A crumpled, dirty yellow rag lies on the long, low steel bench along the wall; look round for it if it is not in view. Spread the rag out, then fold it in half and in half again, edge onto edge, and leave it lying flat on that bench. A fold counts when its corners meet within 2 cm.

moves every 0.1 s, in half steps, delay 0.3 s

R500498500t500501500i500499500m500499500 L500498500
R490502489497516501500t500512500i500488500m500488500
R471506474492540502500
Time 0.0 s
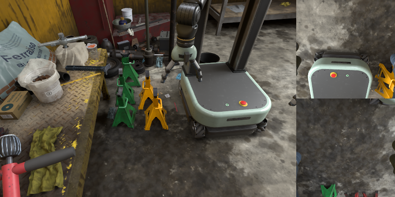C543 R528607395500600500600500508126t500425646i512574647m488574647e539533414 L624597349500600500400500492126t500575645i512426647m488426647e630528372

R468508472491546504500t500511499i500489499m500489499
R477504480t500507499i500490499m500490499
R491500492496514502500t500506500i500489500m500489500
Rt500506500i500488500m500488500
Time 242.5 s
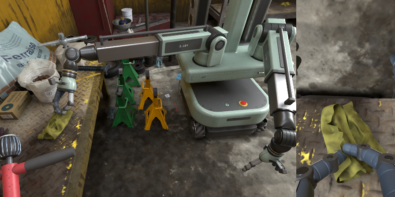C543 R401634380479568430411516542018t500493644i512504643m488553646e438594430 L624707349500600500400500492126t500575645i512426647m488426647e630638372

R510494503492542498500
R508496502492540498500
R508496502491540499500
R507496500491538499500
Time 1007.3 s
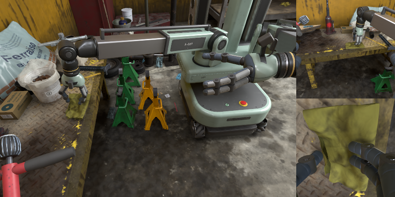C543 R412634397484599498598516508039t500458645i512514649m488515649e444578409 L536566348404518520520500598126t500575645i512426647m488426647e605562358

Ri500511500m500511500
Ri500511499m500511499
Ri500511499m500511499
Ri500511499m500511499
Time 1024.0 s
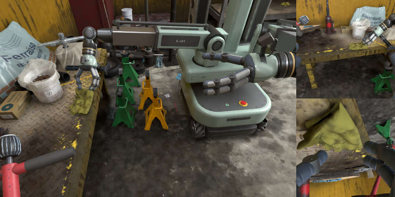C543 R420627411487573433594488468052t500465645i512534646m488534646e452586457 L536566348404518520520500598126t500575645i512426647m488426647e605562358

R496496472500598500500
R496496472499600502500
R494496471499600502500
R495500474501600503500
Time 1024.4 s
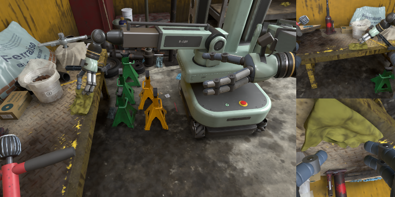C543 R418627406459577451566488426052t500465645i512534646m488534646e465583445 L536566348404518520520500598126t500575645i512426647m488426647e605562358

R495504476501602503500
R495508481501602503500
R494510483501602503500
R494512483501602503500
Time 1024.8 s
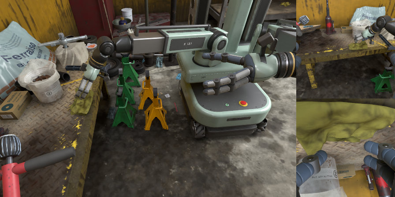C543 R416627403439577481516488402053t500465645i512534646m488534646e475584428 L536566348404518520520500598126t500575645i512426647m488426647e605562358

R494510483501596503500
R496506486501570503500
hold
hold
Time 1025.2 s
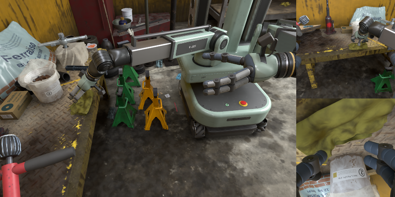C543 R415629400438577518460489409053t500465645i512534646m488534646e474585406 L536566348404518520520500598126t500575645i512426647m488426647e605562358

R500496500500504500500
hold
hold
R502510501500496500500
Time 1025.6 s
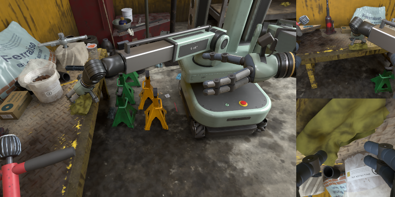C543 R415630399443576532440488421053t500465645i512534646m488534646e470587395 L536566348404518520520500598126t500575645i512426647m488426647e605562358

R503524502500492500500
R504534500
R503532499
R503526499
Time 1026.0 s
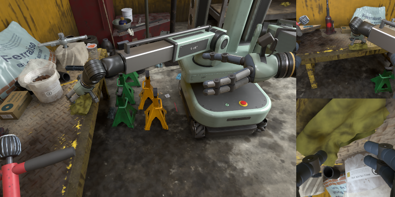C543 R415631399443576532440488421053t500465645i512534646m488534646e469587395 L536566348404518520520500598126t500575645i512426647m488426647e605562358

R500520500
R500514500
R500510500
hold
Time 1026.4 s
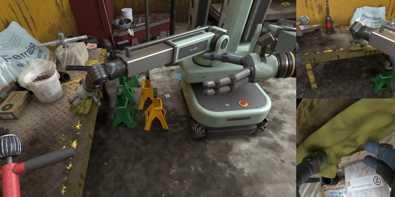C543 R415637399443576530442488419053t500465645i512534646m488534646e470592396 L536566348404518520520500598126t500575645i512426647m488426647e605562358

hold
hold
R501500498498486499500t500500501
R498500496498472499500
R497500494500460500500
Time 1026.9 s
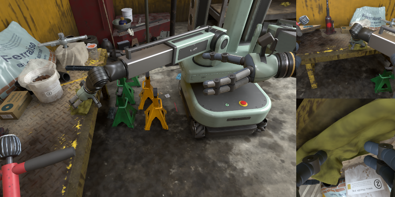C543 R415638399443576530442488419052t500465645i512534646m488534646e470593396 L536566348404518520520500598126t500575645i512426647m488426647e605562358

R497502494500456500500
R497502494499454502500
R494500494497454501500
R495500493497454501500
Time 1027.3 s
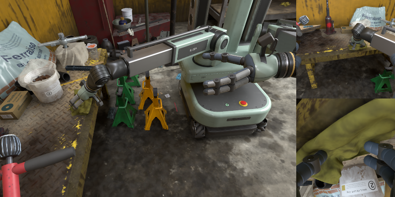C543 R415638399440576523452489413053t500465646i512534646m488534646e472593399 L536566348404518520520500598126t500575645i512426647m488426647e605562358

R494500494497456501500
R494500494497456501500
R493502491498456499500
R492502493500454500500
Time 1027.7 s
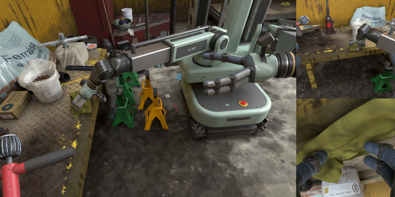C543 R414638397436576507476489403052t500465646i512534646m488534646e474593407 L536566348404518520520500598126t500575645i512426647m488426647e605562358

R493502491500454500500
R494500494497454501500
R495500493497454501500
R494500494497454501500t500500499
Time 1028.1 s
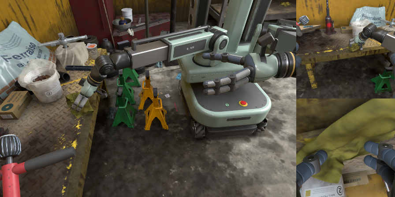C543 R413638396436576491501489401052t500465646i512534646m488534646e473593414 L536566348404518520520500598126t500575645i512426647m488426647e605562358

R494500494498454499500
R497500498498454499500
R497500501498454499500t500499500
R497500501497454501500
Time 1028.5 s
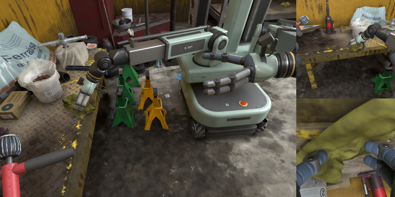C543 R412638394441576474527489404052t500465646i512534646m488534646e471593421 L536566348404518520520500598126t500575645i512426647m488426647e605562358

R497500501497454501500t500499501
R499500502498454499500
R499500502500454500500
R499500502500456500500
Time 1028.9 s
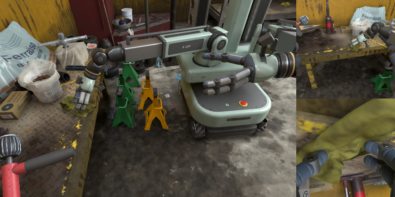C543 R412638393449576460551488415052t500465645i512534646m488534646e466593428 L536566348404518520520500598126t500575645i512426647m488426647e605562358

R497500501498454499500
R497500501498454499500
R497500501498454499500
R497500501498454499500
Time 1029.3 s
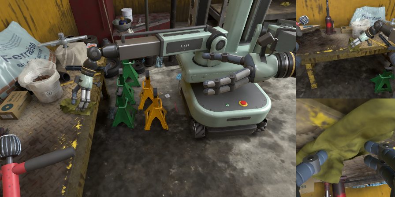C543 R412638393461576448571489430052t500465645i512534646m488534646e459593433 L536566348404518520520500598126t500575645i512426647m488426647e605562358

R498502499498454499500t500499501
R498502499498454499500
R498502499500458500500
R500502500501470498500
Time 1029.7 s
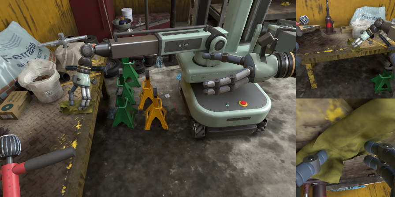C543 R411638394476576440586488451052t500465645i512534646m488534646e451593437 L536566348404518520520500598126t500575645i512426647m488426647e605562358

R500502500501482498500
hold
Rt500498500
hold
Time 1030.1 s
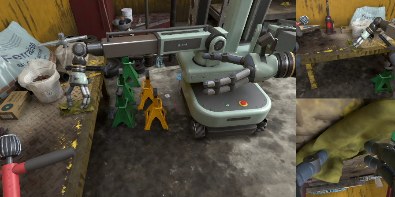C543 R411638393490576436595489472052t500465646i512534646m488534646e442593439 L536566348404518520520500598126t500575645i512426647m488426647e605562358

hold
R501492498
R501480498t500499500
R501464498
R500452500
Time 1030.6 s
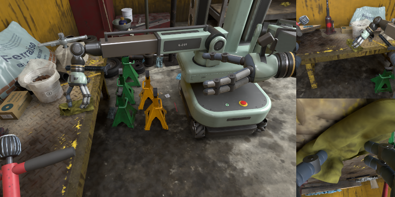C543 R411638394492576436596489475053t500465646i512534646m488534646e441593439 L536566348404518520520500598126t500575645i512426647m488426647e605562358

R500448500t500501500
R502452501
R502466501
hold
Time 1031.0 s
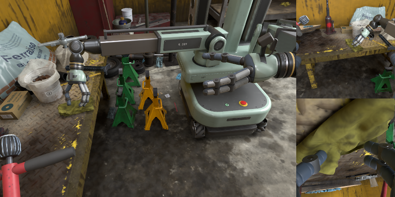C543 R411634393493576436596488475053t500464646i512534646m488534646e440589439 L536566348404518520520500598126t500575645i512426647m488426647e605562358

R501492498
hold
R501496498
hold
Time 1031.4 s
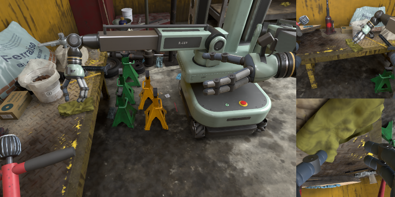C543 R411628393493576436596488475053t500464646i512534646m488534646e440584439 L536566348404518520520500598126t500575645i512426647m488426647e605562358

R502494501500520500500t500503499i500498500m500498500
R504492500500556500500t500507498i500495499m500495499
R507490500500588500500t500503500i500498500m500498500
R508486498500606500500t500507499i500494499m500494499
R507486500499612502500t500498501i500501501m500501501
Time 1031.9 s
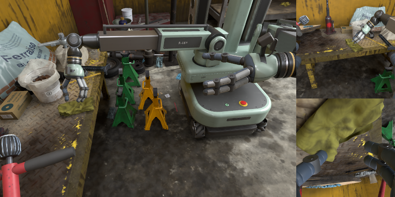C543 R411628393491576436595488473052t500465646i512534646m488534646e441584439 L536566348404518520520500598126t500575645i512426647m488426647e605562358

R505488499499608502500
R504492498499604502500t500496501
R502494497499602502500m500501500
R499496497499602502500t500499500
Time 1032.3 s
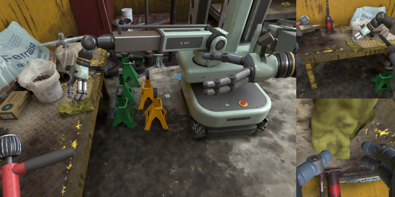C543 R411627394460577450567487427041t500471645i512529646m488530646e459583432 L536566348404518520520500598126t500575645i512426647m488426647e605562358

R499496497501602503500
R498500496501602503500
R498504496502604501500
R497510498502606501500
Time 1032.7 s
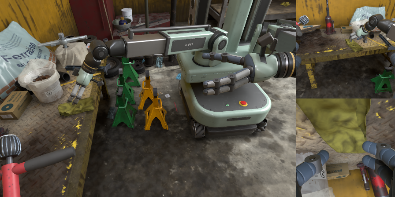C543 R411626394439577481515487402048t500467646i512532647m488532647e470583418 L536566348404518520520500598126t500575645i512426647m488426647e605562358

R497514498502606501500
R498512496501588503500
R499506497501556503500
hold
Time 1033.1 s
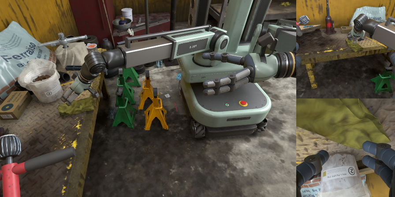C543 R411628395439577518458488410048t500467646i512532647m488532647e468584398 L536566348404518520520500598126t500575645i512426647m488426647e605562358

hold
hold
R500498500
hold
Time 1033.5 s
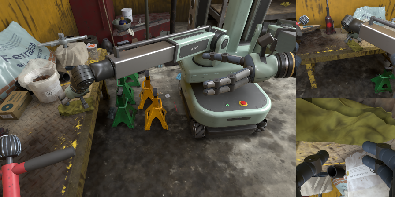C543 R410629395449576541427487433048t500467646i512532647m488532647e461586385 L536566348404518520520500598126t500575645i512426647m488426647e605562358

hold
R500498500
hold
R500498500
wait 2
R500510500
R500524500
R502532501
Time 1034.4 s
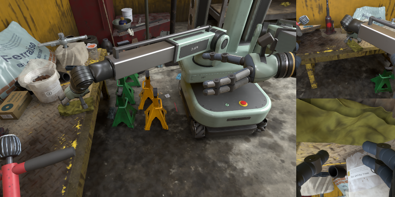C543 R410630395450576541426487434048t500467646i512532647m488532647e461586385 L536566348404518520520500598126t500575645i512426647m488426647e605562358

R502534501
R502528501
R502522501
R500516500
